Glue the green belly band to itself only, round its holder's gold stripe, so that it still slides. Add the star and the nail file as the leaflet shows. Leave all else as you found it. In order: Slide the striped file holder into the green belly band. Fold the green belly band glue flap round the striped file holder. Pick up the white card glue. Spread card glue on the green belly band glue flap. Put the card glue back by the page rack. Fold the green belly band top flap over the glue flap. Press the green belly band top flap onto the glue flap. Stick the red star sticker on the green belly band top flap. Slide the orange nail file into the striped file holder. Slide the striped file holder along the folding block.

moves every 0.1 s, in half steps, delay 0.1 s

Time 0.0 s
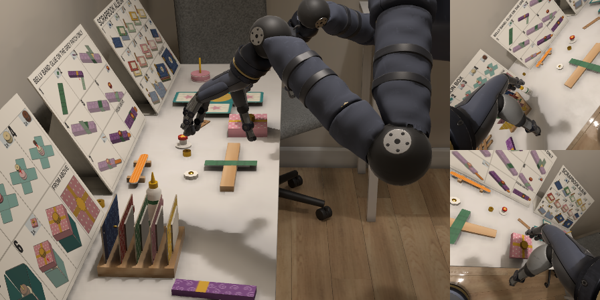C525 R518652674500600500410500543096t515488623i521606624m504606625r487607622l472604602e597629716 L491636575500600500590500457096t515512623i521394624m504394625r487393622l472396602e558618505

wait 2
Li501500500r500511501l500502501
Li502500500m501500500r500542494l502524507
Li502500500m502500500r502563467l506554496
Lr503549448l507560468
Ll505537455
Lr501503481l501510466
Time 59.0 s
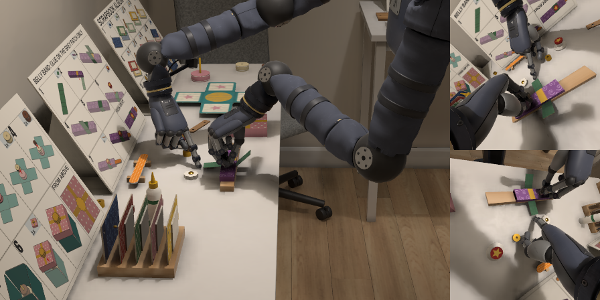C525 R459679655480594528555534424000t533578595i527644597m505540564r490537559l478538554e522603681 L492674625500600500600500492000t515457624i524451625m506451625r490457556l478458551e561643557

R504500499i499500500
R506500498
R504500499497500499500
R501502502497500497500
R501500502494500496500i501500500
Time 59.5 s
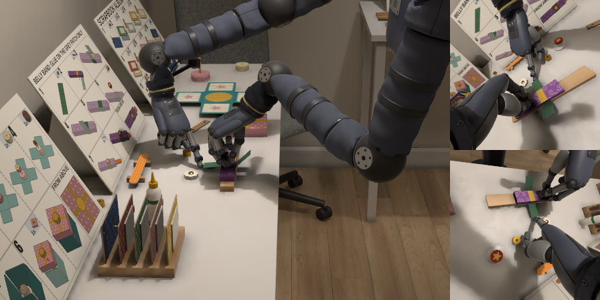C525 R460679654480594527555533423000t533578595i526644597m505540564r490537559l478538554e523604682 L492674625500600500600500492000t514457624i524451625m505451625r490457556l478458551e561643557

R500498500494500496500i502500500
R501494502497500497500i503500499
R503490501i504500498
R503490501i505501497
R504490500i505503497
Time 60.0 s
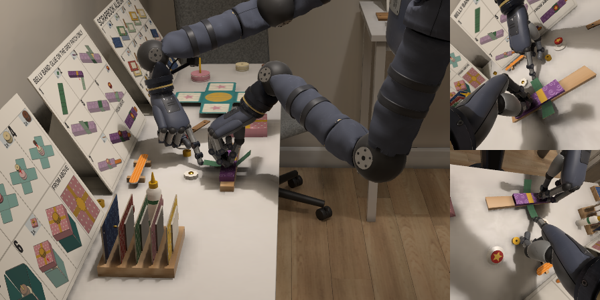C525 R461678654483595524555530422000t533578595i527642597m505540564r490537559l478538554e523603683 L492674625500600500600500492000t514457624i524451625m505451625r490457556l478458551e561643557

R504488500i501501501
R504488500i498500501
Ri497499502
Ri497501499
hold
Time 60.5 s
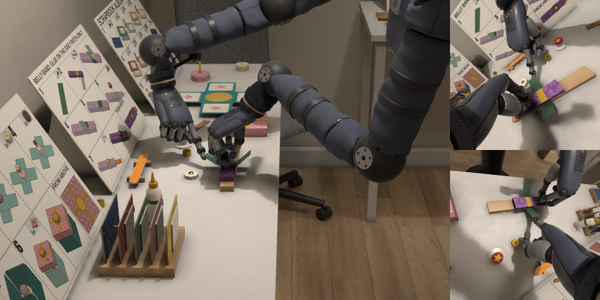C525 R462675654483595524556530422000t533578595i528643598m505540564r490537559l478538554e524603686 L492674625500600500600500492000t514457624i524451625m505451625r490457556l478458551e561643557

Ri499501498
hold
R500500500i500499501
Ri500499501
hold
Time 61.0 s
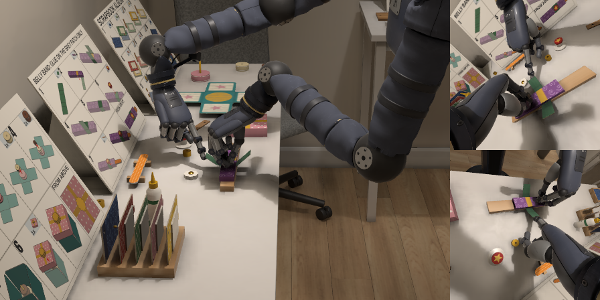C525 R462675654483595524556530422000t533578595i527644596m505540564r490537559l478538554e524603686 L492674625500600500600500492000t514457624i524451625m505451625r490457556l478458551e561643557

R502500499
R504496500
R508492499
R510490498
R511492500e504496520
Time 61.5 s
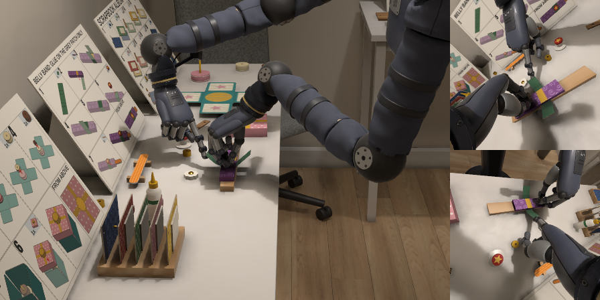C525 R463674654483595524556530422000t533578595i526643597m505540564r490537559l478538554e525604689 L492674625500600500600500492000t514457624i524451625m505451625r490457556l478458551e561643557

R511494500
R512494502499502498500
R514496503499506498500
R514498503500508500500
R515500505500510500500
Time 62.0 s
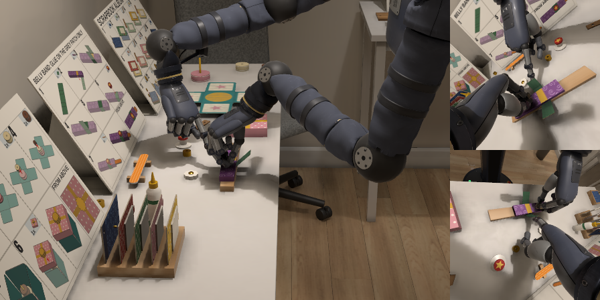C525 R467672654484596525554529421000t533578595i526643597m505540564r490537559l478538554e527604694 L492674625500600500600500492000t515457624i524451625m505451625r490457556l478458551e561643557

R517500504498510501500
R517498506500512500500
R519500505500514500500
R519502505499514498500
R517502506499512498500
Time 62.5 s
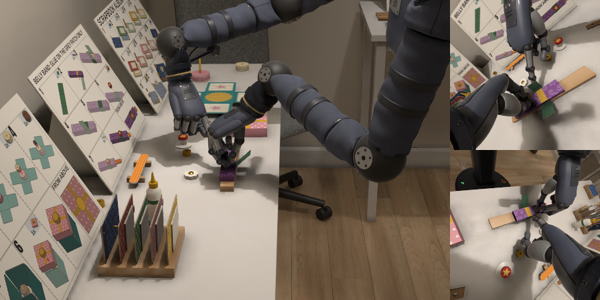C525 R472672656486596526544529415000t533578595i526643597m505540564r490537559l478538554e531606701 L492674625500600500600500492000t515457624i524451625m505451625r490457556l478458551e561643557

R512498504500508500500
R510500503500504500500
R509500501
hold
hold
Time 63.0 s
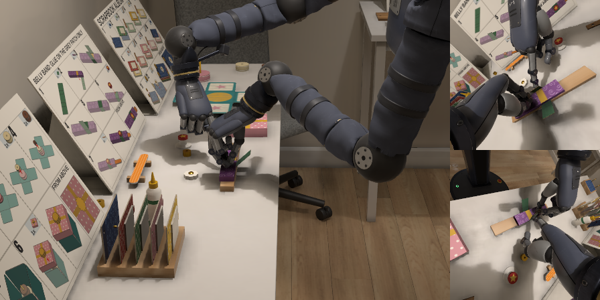C525 R475672656488596526540529413000t533578595i526643597m505540564r490537559l478538554e534607704 L492674625500600500600500492000t515457624i524451625m505451625r490457556l478458551e561643557

R500502500
hold
hold
hold
R503502501
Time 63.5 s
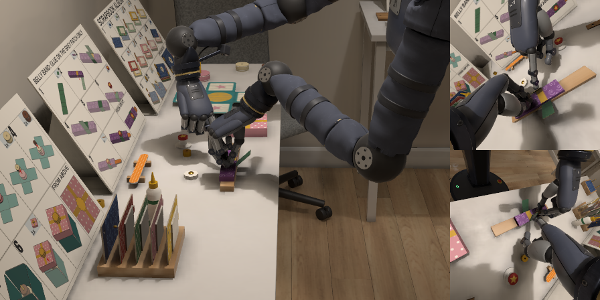C525 R476672656488596526540529413000t533578595i526643597m505540564r490537559l478538554e534607704 L492674625500600500600500492000t515457624i524451625m505451625r490457556l478458551e561643557

R505504502
R507504502
R505504502i501500500
R505506502
R503506503i502500500
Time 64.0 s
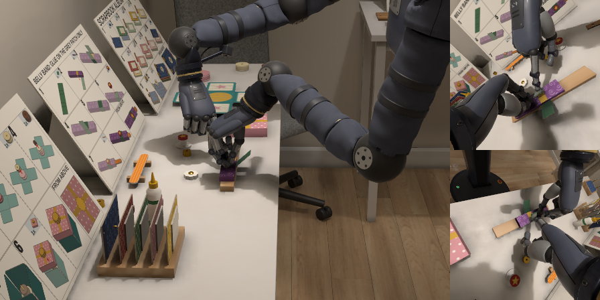C525 R477672657488596526540529413000t533578595i527643597m505540564r490537559l478538554e535608705 L492674625500600500600500492000t515457624i524451625m505451625r490457556l478458551e561643557

R503506501
R501506502i501500501
R501506504
R501506504i499499501
R499504503
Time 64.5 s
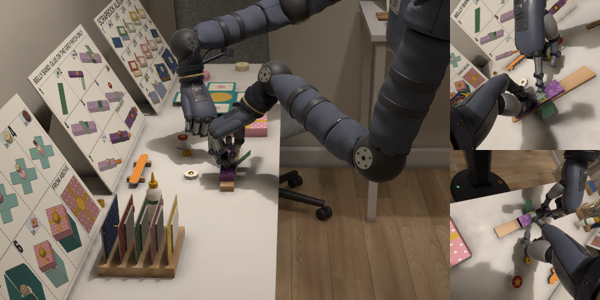C525 R478674658488596526540529413000t533578595i528644597m505540564r490537559l478538554e536608705 L492674625500600500600500492000t515457624i524451625m505451625r490457556l478458551e561643557

R499504503i498502497
Ri499500499
hold
Ri500497502
Ri501496504
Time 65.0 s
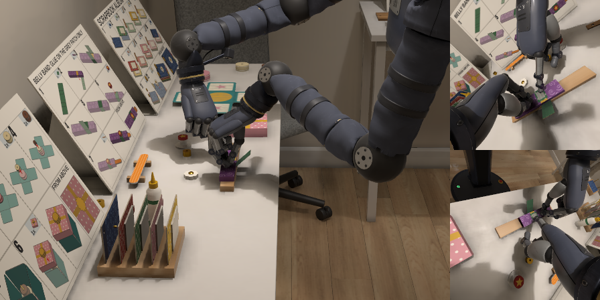C525 R478674658488596526540529413000t533578595i526645595m505540564r490537559l478538554e536609705 L492674625500600500600500492000t515457624i524451625m505451625r490457556l478458551e561643557

Ri502496506
R498502501i502495507
Ri502495507 L499506498
L500500500
Ri501497503 L500496500
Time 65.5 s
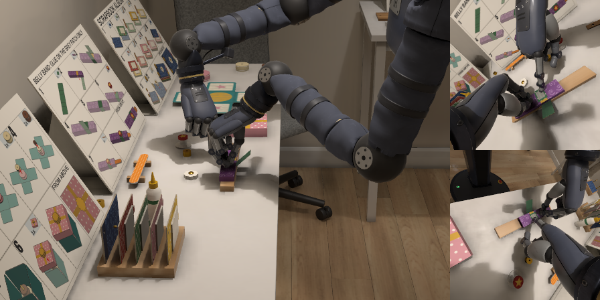C525 R478674658488596526540528413000t533578595i527642599m505540564r490537559l478538554e536608705 L492674625500600500600500492000t515457624i524451625m505451625r490457556l478458551e561643557

Ri501502498 L499490498
Ri500505493 L499490498
Ri498505493
Ri497505493
Ri497505493
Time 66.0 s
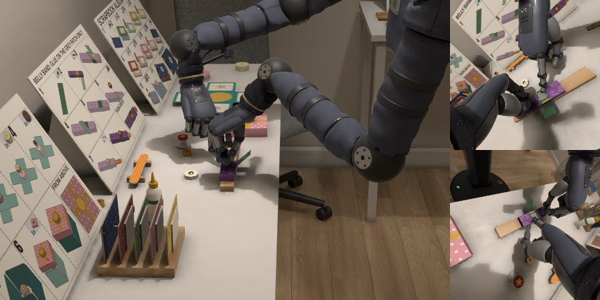C525 R478674658488596526540528413000t533578595i527645596m505540564r490537559l478538554e536609705 L492673624500600500600500492000t515457624i524451625m505451625r490457556l478458551e561643557

Ri499505493
Ri501505493
Ri502500500 L502496499t502491497i499502499m500502498l500500501
Ri502496505 L501488497501500502500t501506500i501490501m501490500r500501502
Ri501496506 L501478491502500506500t500522501i501477501m501478501r500502507l501501504
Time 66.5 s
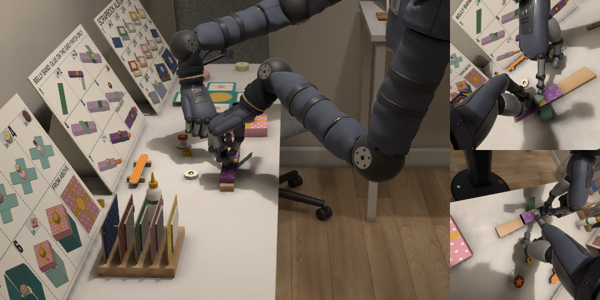C525 R478675658488596526540529413002t533578595i526649590m505540564r490537559l478538554e536609705 L492672624500600500600500492000t515457624i524450625m506450625r490457556l478458551e561643557

Ri501498503 L500466485502500510500t500528501i500475501m501475501r500502508l501502505
Ri501503496 L498458479502500516500i499480499m500481500r500501506e504500471
Ri502504493 L493456472506502521500r500500504e507500457
Ri501504493 L485460463510502526500l500500502e511500446
Ri499500500 L478464459513502527500e515498440
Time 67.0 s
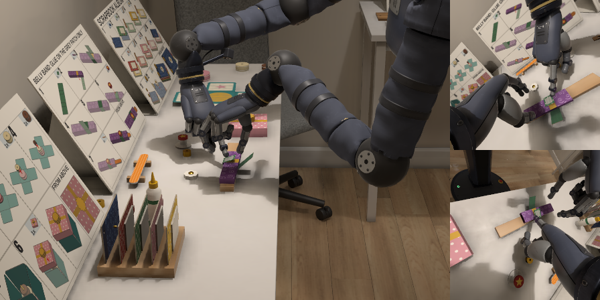C525 R478675658488596526540529413001t533578595i528648591m505540564r490537559l478538554e536609705 L491662619485599504599515492047t515484624i524422625m506422625r490460565l478460557e563643547

Ri499499502 L471468460513502527500l500500502
Ri499498502 L469470459515502526500
Ri500498502 L463472456515504528500
Ri500497503 L457476457515504528500
L450480455515502526500l501501501
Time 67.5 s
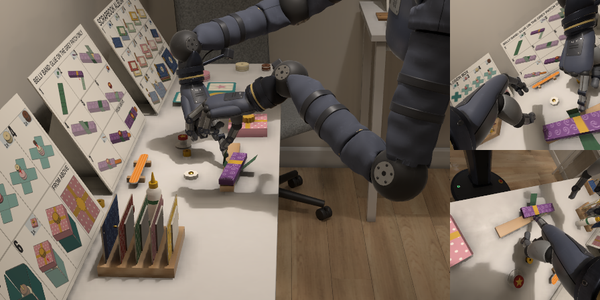C525 R478675658488596526540529413000t533578595i527645594m505540564r490537559l478538554e536608705 L481653608461590517591541493049t515485624i524421625m506422625r490460566l478460559e567640532

L442482456513502527500
L435486455514504529500e501486463
L428490453515504528500e498490473
L429494455514502525500e499496492
L439498464511502522500e500502506
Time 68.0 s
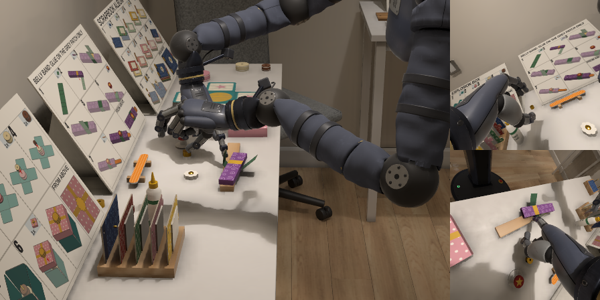C525 R478675658488596526540529413000t533578595i527644596m505540564r490537559l478538554e536608705 L463648596440575529578563497048t515485624i524421625m506422625r490460566l479461560e567638524

L454498475508502516500
L470500484506500510500
L483498489
L494500496
hold
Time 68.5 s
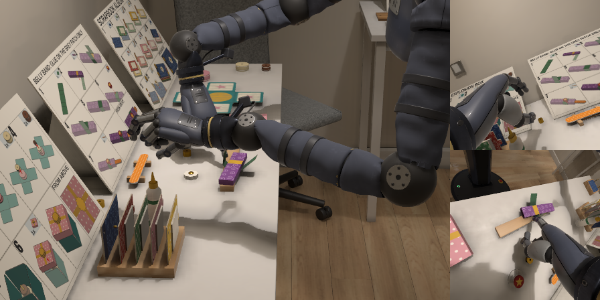C525 R478675658488596526540529413000t533578595i527644596m505540564r490537559l478538554e536608705 L453648591433566534571571500048t515485624i524421625m506422625r490460566l479461560e566638526

hold
R499498503 L505500502499500498500
R497498503 L514498508497500497500
R494496507 L526498516493502492500
R492494507 L538498521490502487500
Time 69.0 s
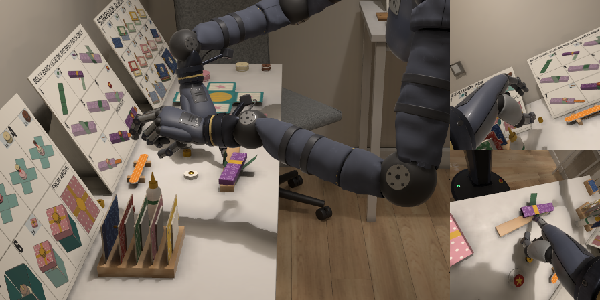C525 R477674659488596526540529413000t533578595i527644596m505540564r490537559l478538554e535608705 L456648593436569532573568498048t515485624i524421625m506422625r490460566l479461560e566638525

R488494507 L550500528488502481500
R484494502 L559506535486504475500
R481494497500498500500 L560510537483504474500
R479494491 L558512537483504474500e476494505
R482494486 L553512537483504474500
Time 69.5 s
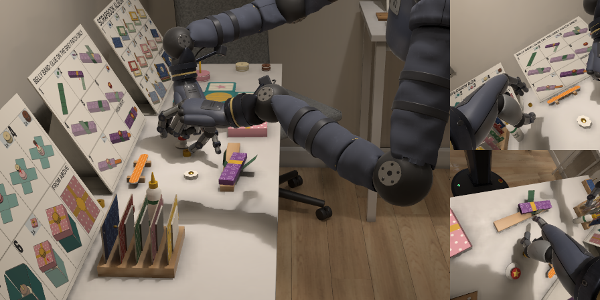C525 R473673659488596526541529413000t533578595i527644596m505540564r490537559l478538554e532607702 L472650601453585524585551488048t515485624i524421625m506422625r490460566l479461560e562635522

R485496484500498500500 L548514535483504474500
R491498482 L544516534483504474500
R494498479501498502500 L542518535483504472500
R499498481501498502500 L537522535483502474500
R502498484500498500500 L535526534483502474500
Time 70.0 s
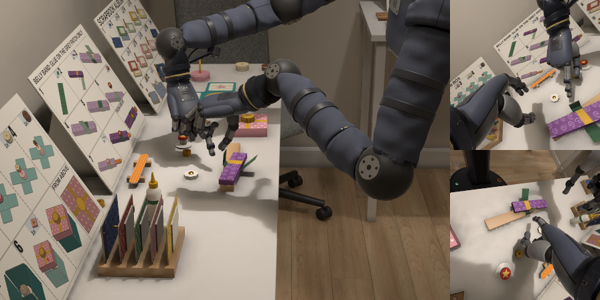C525 R470672654487596526542529414000t533578595i527644596m505540564r490537559l478538554e530606698 L484656610475596511594527480048t515485624i524421625m506422625r490460566l479461560e557637531

R502500488 L533532534485504474500
R502500493 L529540536488502475500
R500500496 L522556534491500478500
L517566528494500479500
L510562515497500486500e501504514
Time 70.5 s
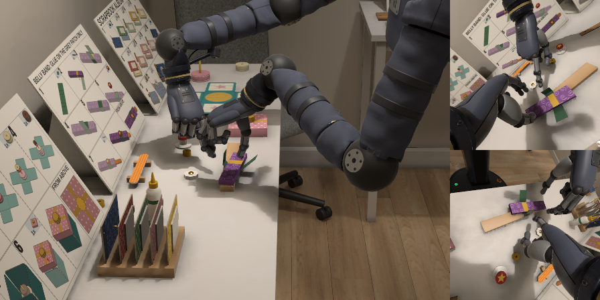C525 R470672652487596526542529414000t533578595i527644596m505540564r490537559l478538554e529606697 L492669619498600501597502477048t515485624i524421625m506422625r490460566l479461560e555639543

L504550505
L500534500
L500520500500500500500
L500508500
hold
